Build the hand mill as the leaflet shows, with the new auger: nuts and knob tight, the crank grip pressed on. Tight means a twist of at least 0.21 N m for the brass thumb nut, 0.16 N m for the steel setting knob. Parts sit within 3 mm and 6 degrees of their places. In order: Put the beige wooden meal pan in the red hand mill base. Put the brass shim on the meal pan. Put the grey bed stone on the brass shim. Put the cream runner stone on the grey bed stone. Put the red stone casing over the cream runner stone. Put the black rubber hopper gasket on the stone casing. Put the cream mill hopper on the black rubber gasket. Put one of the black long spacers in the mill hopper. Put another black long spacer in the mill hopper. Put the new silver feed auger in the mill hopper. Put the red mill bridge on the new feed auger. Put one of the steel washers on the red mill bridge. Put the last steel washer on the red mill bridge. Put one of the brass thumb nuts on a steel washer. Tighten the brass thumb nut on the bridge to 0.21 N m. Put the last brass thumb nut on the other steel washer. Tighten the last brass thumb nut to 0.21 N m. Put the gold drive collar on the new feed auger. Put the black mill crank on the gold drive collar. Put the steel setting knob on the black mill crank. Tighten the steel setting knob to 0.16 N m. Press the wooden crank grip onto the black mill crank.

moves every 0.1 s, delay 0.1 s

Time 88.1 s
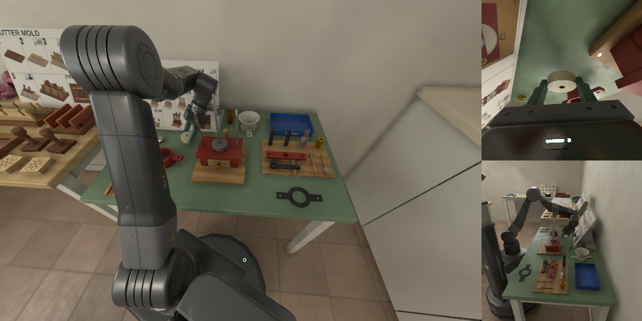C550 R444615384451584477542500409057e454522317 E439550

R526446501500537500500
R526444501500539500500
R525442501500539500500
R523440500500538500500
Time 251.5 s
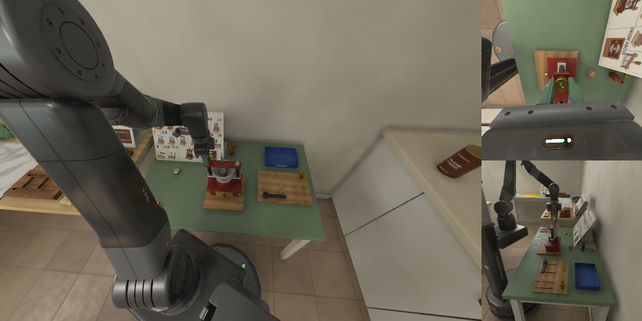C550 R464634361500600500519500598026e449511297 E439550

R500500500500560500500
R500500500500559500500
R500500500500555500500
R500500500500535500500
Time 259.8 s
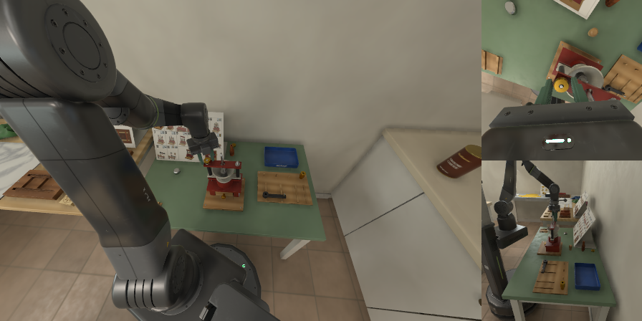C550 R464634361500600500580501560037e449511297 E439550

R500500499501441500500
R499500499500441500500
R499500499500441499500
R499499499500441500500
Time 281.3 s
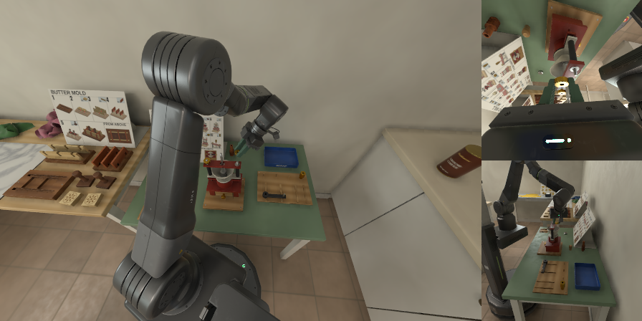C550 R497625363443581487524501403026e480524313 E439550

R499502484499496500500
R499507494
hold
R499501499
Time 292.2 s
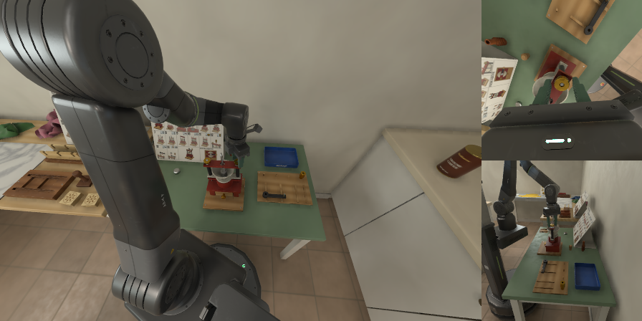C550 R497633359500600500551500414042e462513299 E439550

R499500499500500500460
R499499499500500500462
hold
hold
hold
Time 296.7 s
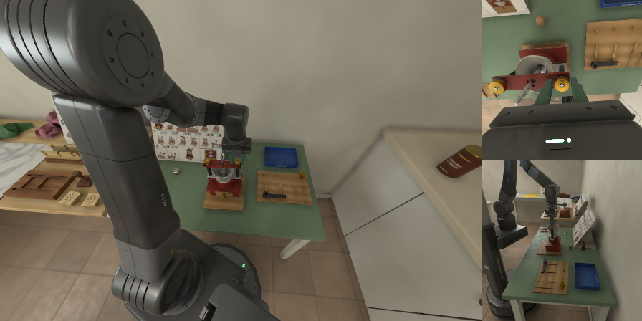C550 R497634359500600500600500497037e462513299 E439550

R499500499500456499500
R499499499500447500500
R500499499500445500500
R500500499500445500500
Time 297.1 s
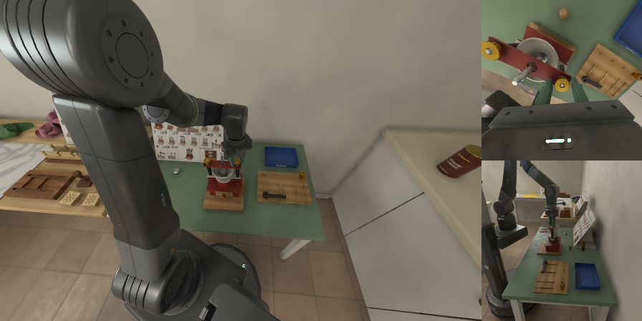C550 R497634359500600500576500565037e462513299 E439550

R500500499500445500500
R500499500500445500500
R499499500500445500500
R499500499500445500500
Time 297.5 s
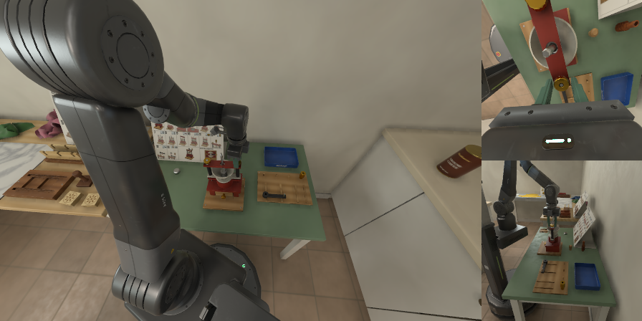C550 R497634359500600500503500600037e462513299 E439550

R499500499500445500500
R499499499500445499500
R499499499500445499500
R499500499500445500500
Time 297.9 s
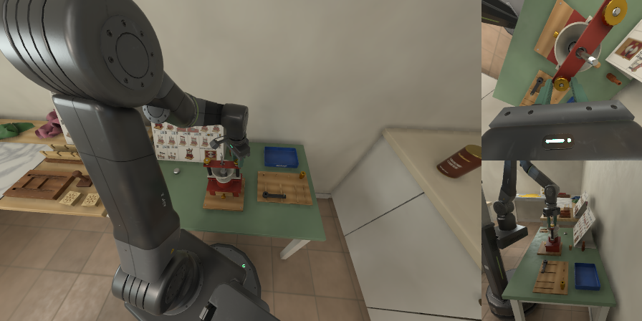C550 R497634359500600500428500569037e462513299 E439550

R500500499500445500500
R500499499500445500500
R499499499500446499500
R499499500500446499500
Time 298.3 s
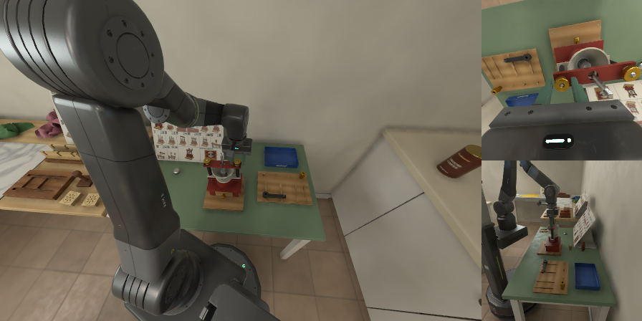C550 R497634359500600501400500494037e462513299 E439550

R499499500500445500500
R499499499500445500500
R499500499500445499500
R499500499500445499500
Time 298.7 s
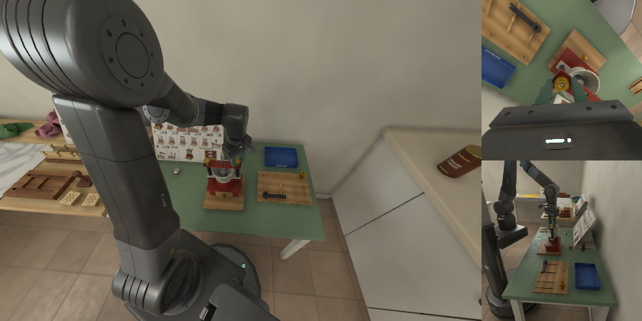C550 R497634359500600501438501422037e462513299 E439550

R499499500500445500500
R500499500500445500500
R500500499500445499500
R499500499500445499500
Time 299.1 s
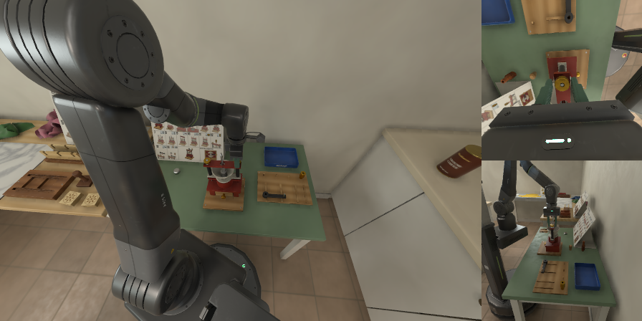C550 R497634359500600500516500401037e462513299 E439550

R499500499500445500500
R499499499500445500500
R499499499500449500463
R499499500500468500500
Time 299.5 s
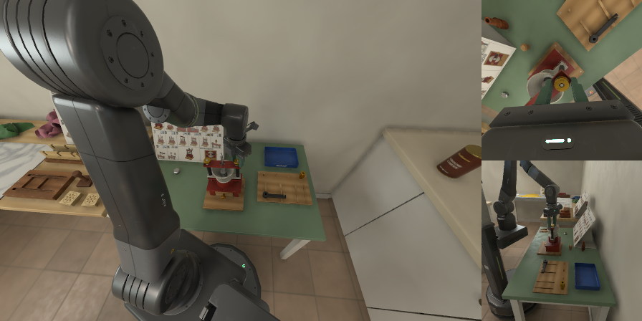C550 R497634359500600500583500444037e462513299 E439550

hold
hold
R499500500500504500500
R499500500500525500500
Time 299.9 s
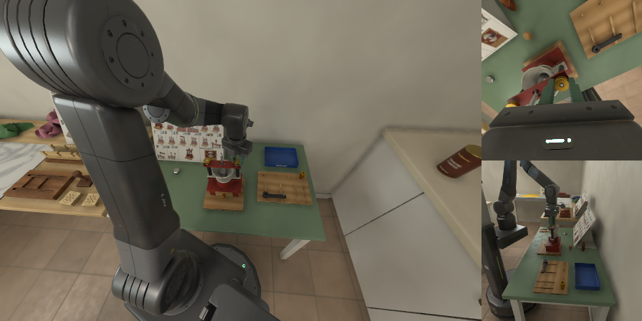C550 R497634359500600500587500450027e462513300 E439550

R499500500500547500500
R499500500500558500500
R499501500500560500500
R499501500500560500500
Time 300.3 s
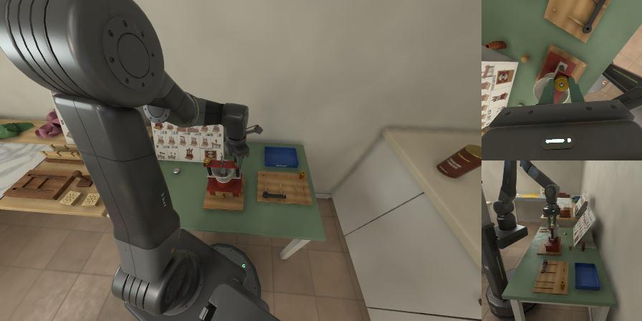C550 R497634359500600500526500403027e462513300 E439550

R499501500500560500500
R499501499500560500500
R499501499500560500500
R499501499500560500500
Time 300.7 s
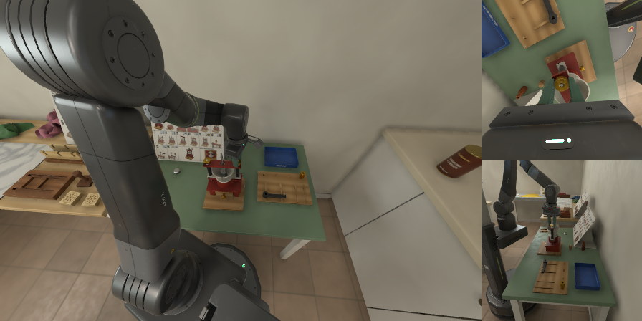C550 R497634359500600500441500419027e462513300 E439550

R499501499500560500500
R499501499500560500500
R499500499500560500500
R499500499500560500500
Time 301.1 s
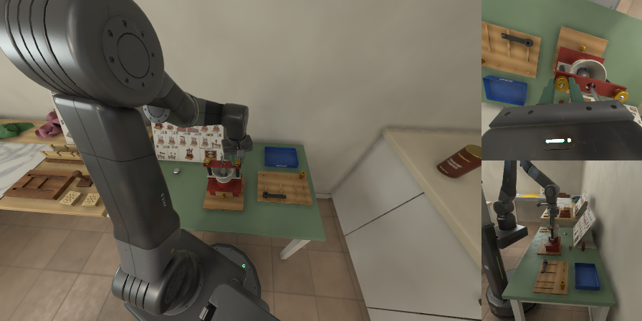C550 R497634359500600500400500496027e462513299 E439550

R499500499500559500500
R499500500500559500500
R499500500500559500500
R499500500501559500500
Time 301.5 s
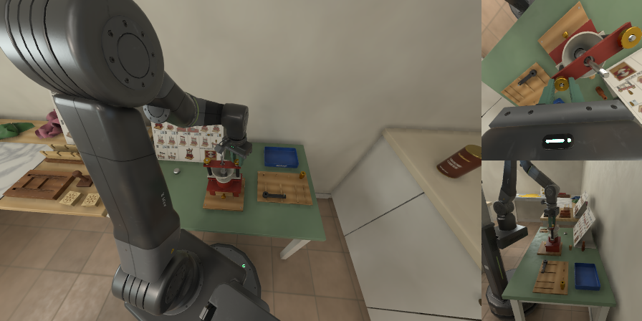C550 R497634359500600500435500576027e462513300 E439550

R499500500501559500500
R499500500500559500500
R499500500500559500500
R499500500501559500500
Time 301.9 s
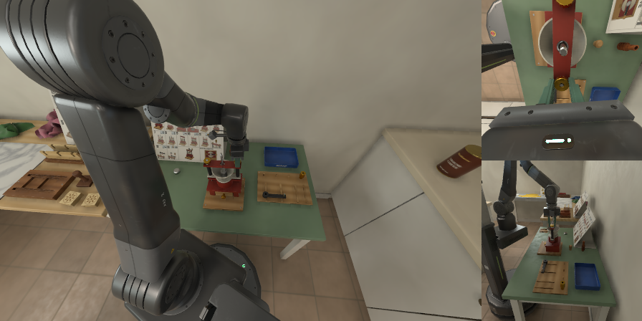C550 R497634359500600500518500598027e462513300 E439550

R499500500501559500500
R499500500500560500500
R499500500500560500500
R499500499501559500500
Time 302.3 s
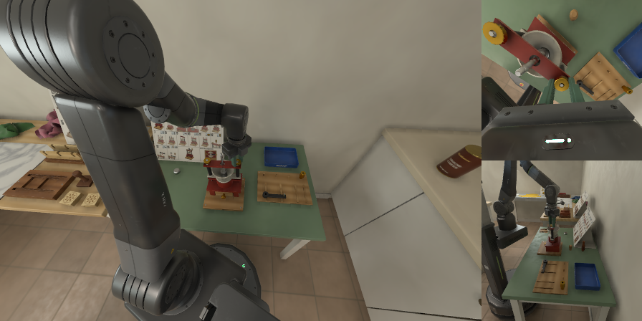C550 R497634359500600500588500547027e462513300 E439550

R499500499501555500500
R499500499500534500500
R499500499500512500500
hold
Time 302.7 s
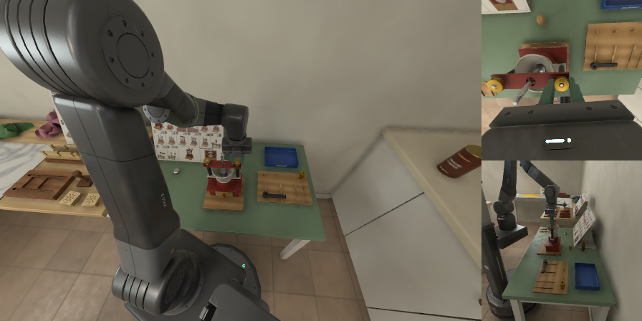C550 R497634359500600500600500496027e462513299 E439550

hold
R499500499500500500515
R499500499500500500510
hold
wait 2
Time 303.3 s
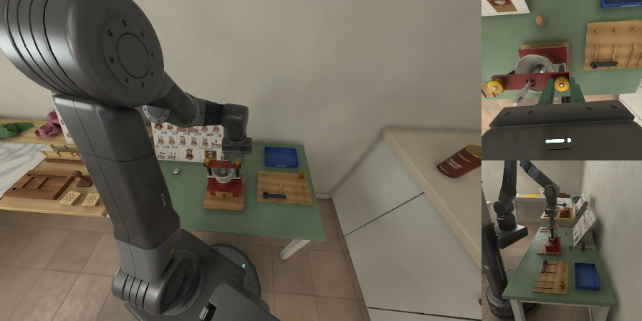C550 R497634359500600500600500496037e462513299 E439550

hold
R499500500500496500500
R499500500500475500500
R499500499500453500500
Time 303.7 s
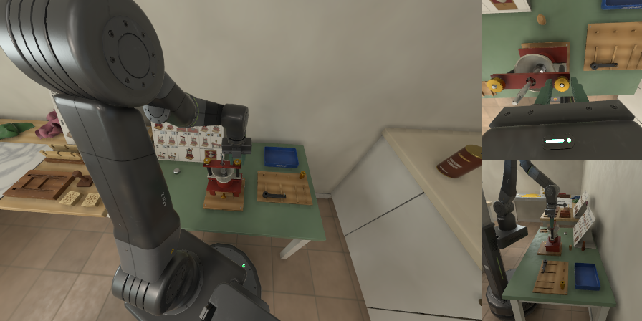C550 R497634359500600500599500512037e462513300 E439550

R499499499500443500500
R499499499500441500500
R499499500500441499500
R499500500500441500500
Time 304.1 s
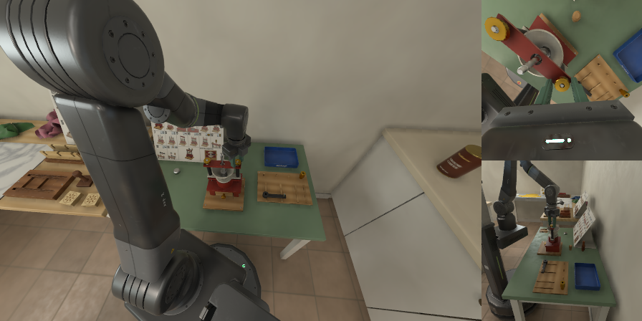C550 R497634359500600500554500584037e462513300 E439550

R500500499500441500500
R500500499500441500500
R499499499500441500500
R499499499500441500500
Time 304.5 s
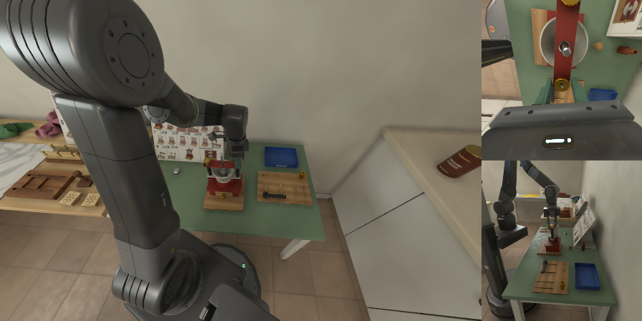C550 R497634359500600500469500595037e462513300 E439550

R500499499500441500500
R500500500500440500500
R499500500500440500500
R499499499500441499500
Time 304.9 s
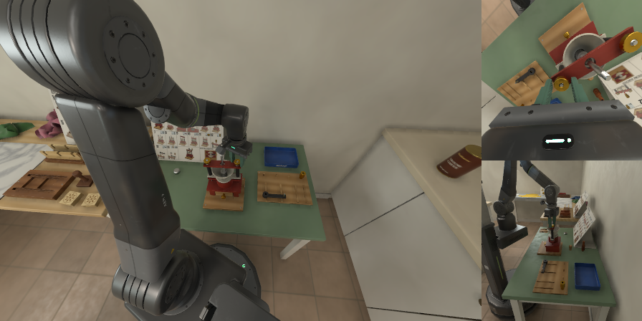C550 R497635359500600500406500534037e462513300 E439550

R499499499500441499500
R499499499500441500500
R500500499500441500500
R500500499500441500500
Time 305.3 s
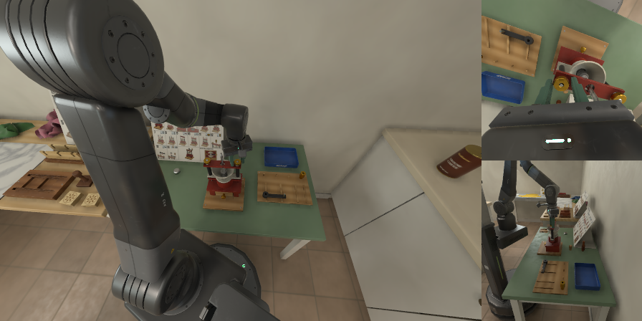C550 R497634359500600500415500448037e462513300 E439550

R499500500500441499500
R499499500500441499500
R499499499500441500500
R500499499500441500500
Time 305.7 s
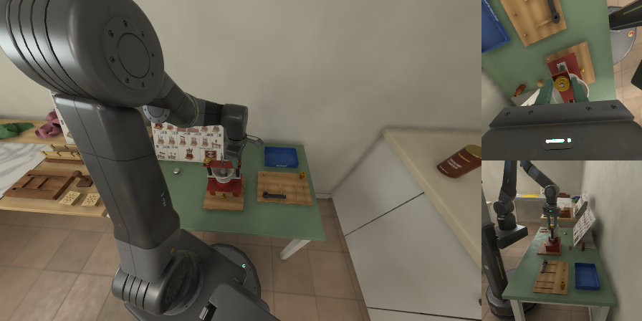C550 R497634359500600500487500401037e462513300 E439550

R500500499500441500500
R499500499500441500500
R499499499500441500500
R499499499500445500463
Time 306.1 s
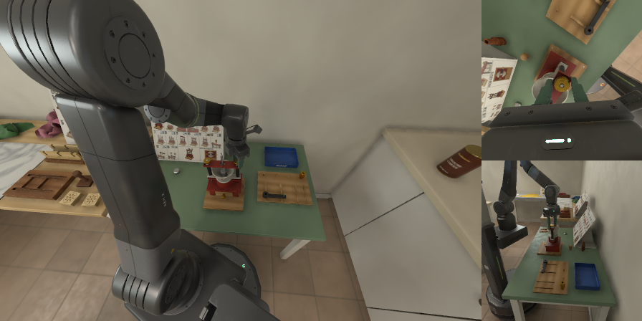C550 R497634359500600500569500428037e462513300 E439550

R499499500500466500500
R499500500500488500500
hold
hold
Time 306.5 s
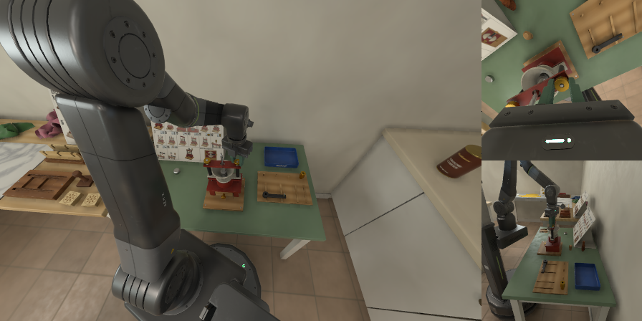C550 R497634359500600500588500452027e462513300 E439550

hold
R499500499501504499500
R499500499501525499500
R498499499500547500500
R498499499500557501500
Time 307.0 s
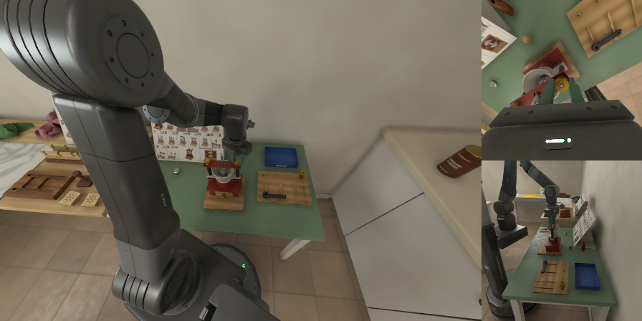C550 R497634359500600501573500431027e462513299 E439550

R498500499500559501500
R499500499500559501500
R499500499500559501500
R499500499500559501500
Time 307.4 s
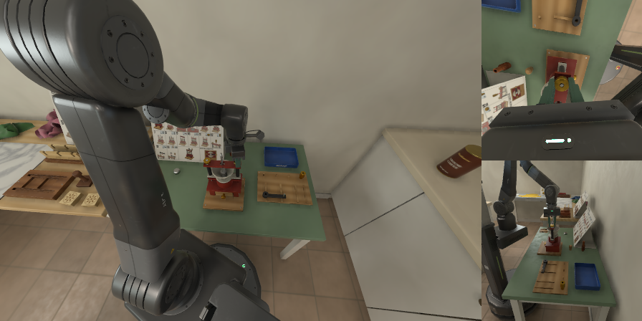C550 R497634359501600500493500400026e462513300 E439550

R499500500500559501500
R499500500501560500500
R499500500501560500500
R499500500501559500500
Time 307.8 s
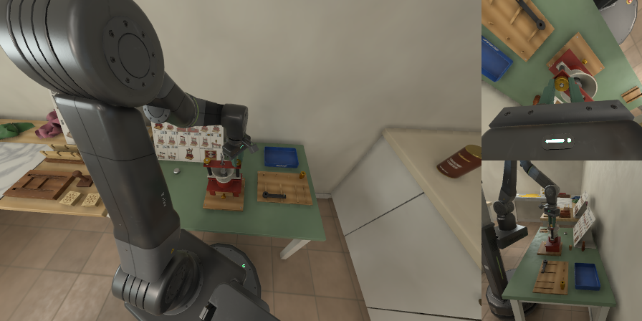C550 R497634359501600500417500444026e462513300 E439550

R499500500501559500500
R499500500501559500500
R499500500501559500500
R499500500501559500500
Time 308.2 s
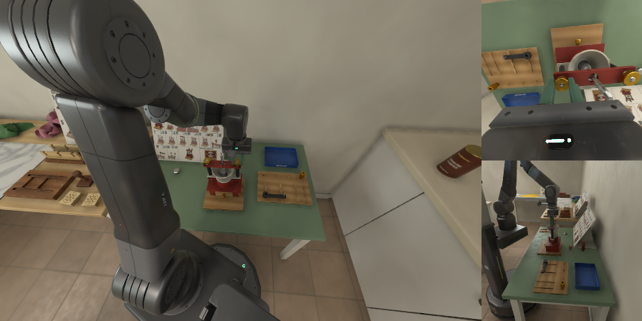C550 R497634359500600499404500529026e462513300 E439550

R499500500501559500500
R499500499501559500500
R499500499501559499500
R499500500501559499500
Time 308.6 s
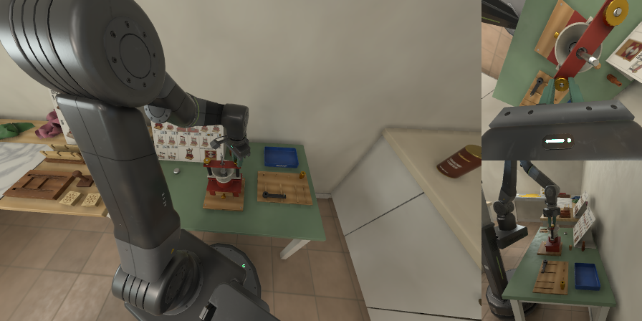C550 R497634359500600500463500593026e462513300 E439550

R499500500501559500500
R499500500501559500500
R499500500500559500500
R499500500500559500500
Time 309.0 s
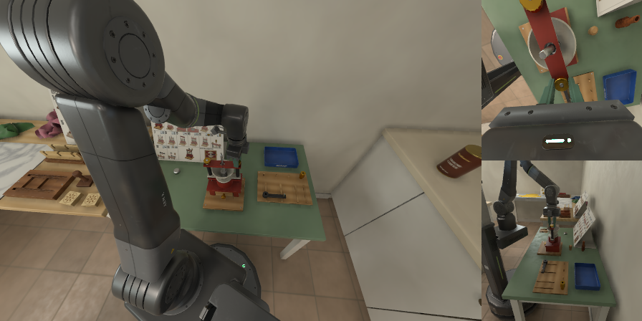C550 R497635359500600500549500587026e462513300 E439550

R499500500500559500500
R499500500500559500500
R499500500500555500500
R499500500500535500500
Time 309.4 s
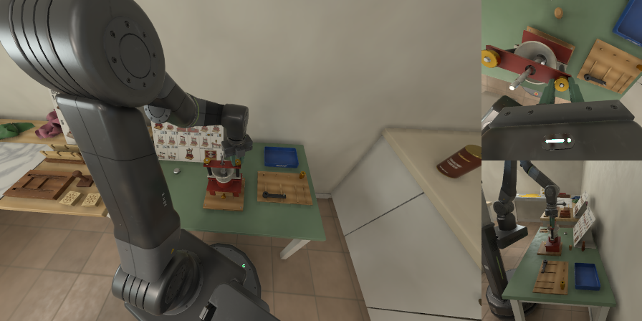C550 R497635359500600500599500517026e462513300 E439550

hold
R499500500500502500500
hold
hold
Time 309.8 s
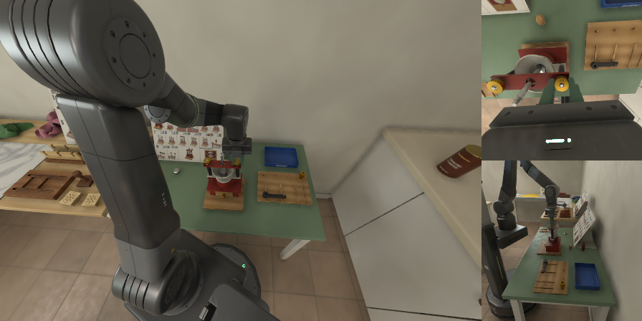C550 R497635359500600500600500496026e462513300 E439550

R499500500500499500514
R499500500500499500511
hold
hold
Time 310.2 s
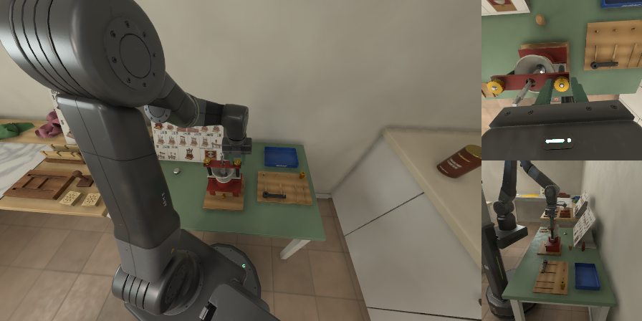C550 R497635359500600500600500496037e462513300 E439550

R499499499500496500500
R499499499500475500500
R499500499500453500500
R499500499501443500500
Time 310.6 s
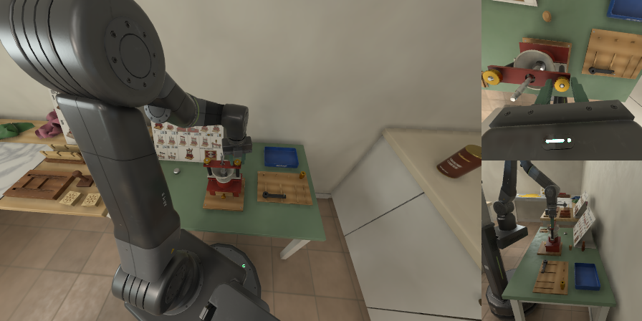C550 R497635359500600500595500532037e462513300 E439550

R499500499501441500500
R500499499500441499500
R500499499500441499500
R499499499500441500500
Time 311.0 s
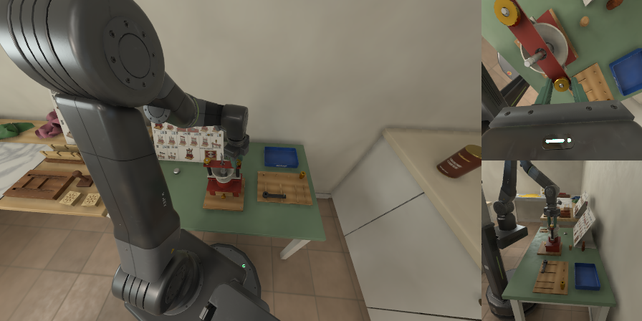C550 R497635359500600500534499594037e462513300 E439550

R499499499500441500500
R500499499500441500500
R500500499500441500500
R499500499500441499500
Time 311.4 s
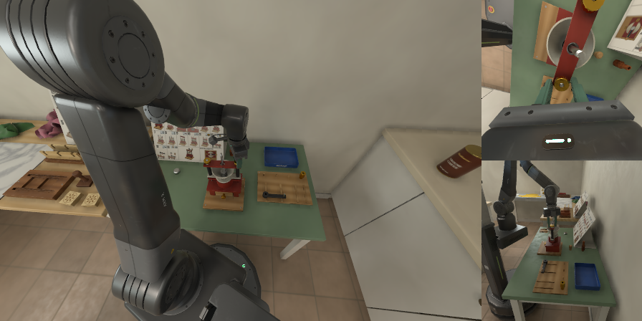C550 R497635359500600501448499585037e462513300 E439550

R499500500500441499500
R499499500499441500500
R499499499499441500500
R499499499500441500500
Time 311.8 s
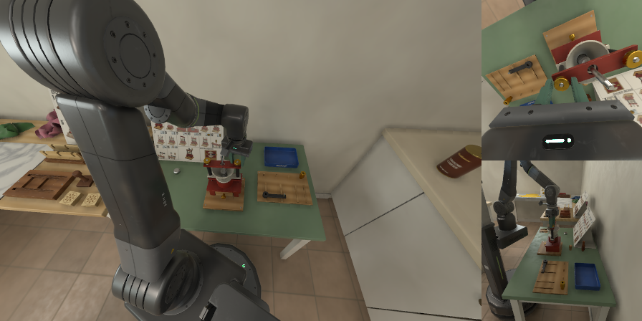C550 R497635359500600500401500513037e462513300 E439550

R499500499501441500500
R500500500500441499500
R500499500500441499500
R499499500500440500500
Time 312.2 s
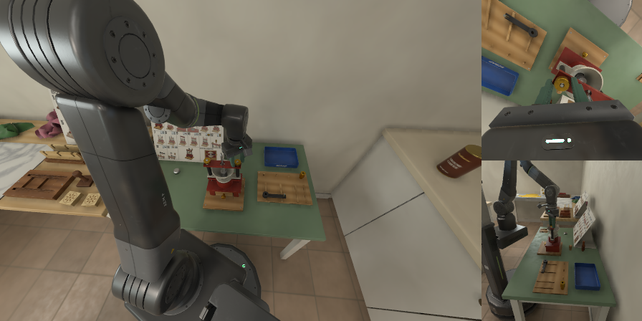C550 R497635359500600500428500431037e462513300 E439550

R499499499500441500500
R499500499500441500500
R499500499500441500500
R499500499500441500500
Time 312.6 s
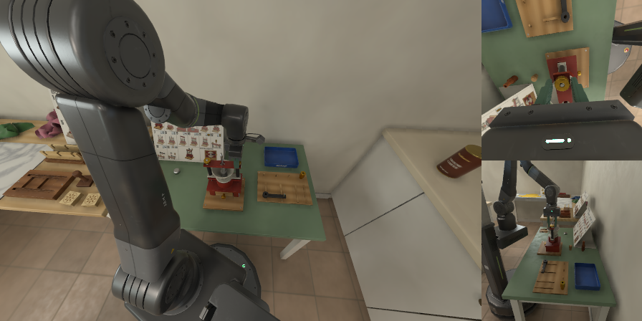C550 R497635359500600500509500400037e462513300 E439550

R499499499500441500500
R499499499500441500500
R499500499501445500463
R499500499501466500500
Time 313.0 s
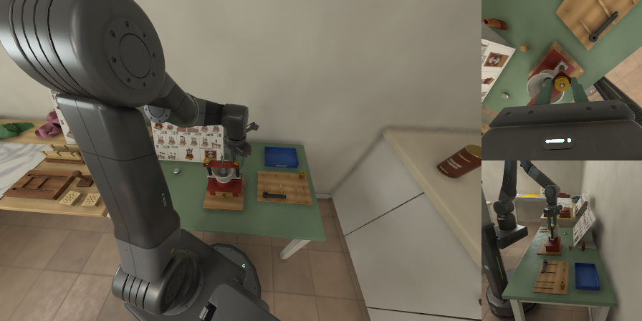C550 R497635359500600500582500443037e462513300 E439550

R500499499500488500500
hold
R499500500
hold
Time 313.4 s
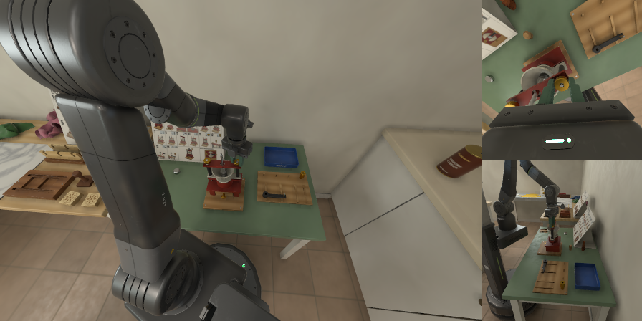C550 R497635359500600500588500452028e462513300 E439550

R499500500500504499500
R499500500500525499500
R499500500500547500500
R499500500500557500500
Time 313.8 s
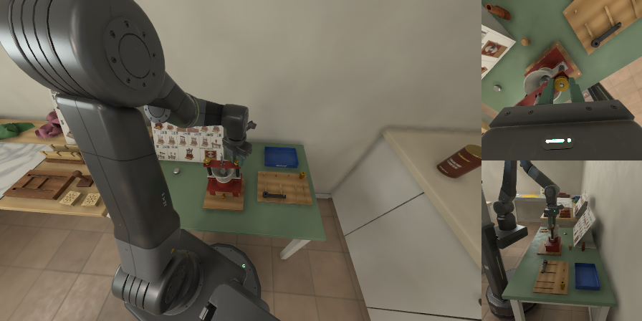C550 R497635359500600500565500424028e462513300 E439550

R499500500500559500500
R499500500500560500500
R499500500500560500500
R499500500500559500500
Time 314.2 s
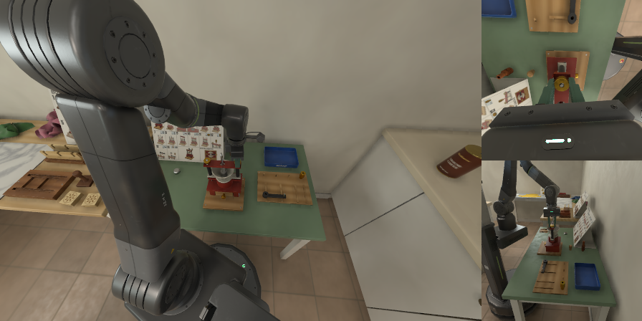C550 R497635359500600500481500402028e462513300 E439550

R499500500500559500500
R499500500500559500500
R499500499500559500500
R499500499500559500500
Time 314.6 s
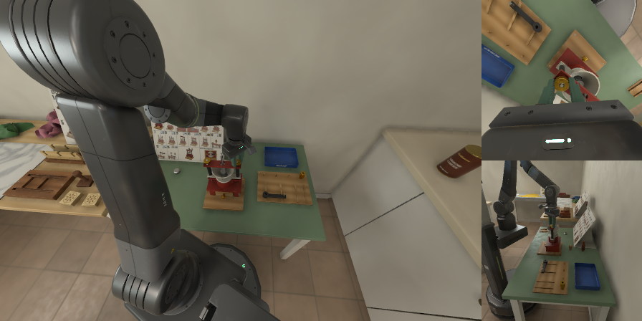C550 R497635359500600500412500453028e462513300 E439550

R499499499500559500500
R499500499500559500500
R499500499500560500500
R499500499500560500500
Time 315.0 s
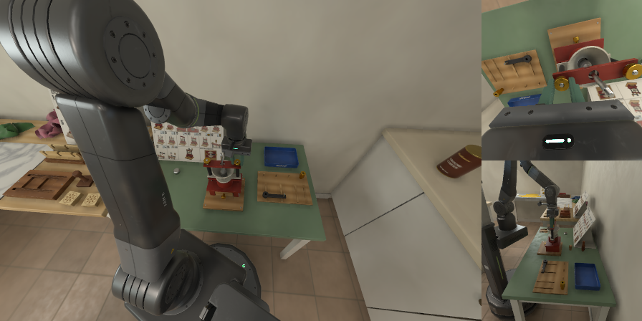C550 R497635359500600500408500540028e462513300 E439550

R499500499500559500500
R499500499500559500500
R499500499501559500500
R499500500501559500500
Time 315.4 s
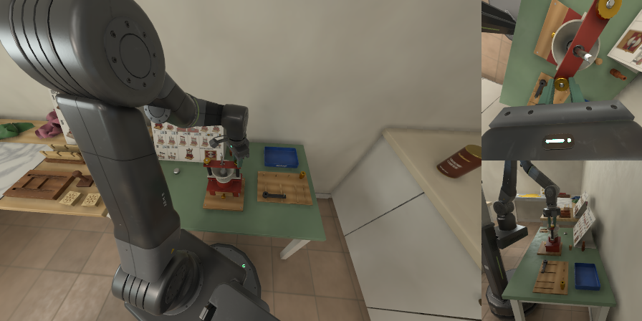C550 R497635359500600500473500596028e462513300 E439550

R499500500500559500500
R499500500501559500500
R498500500501559500500
R498500500501559500500
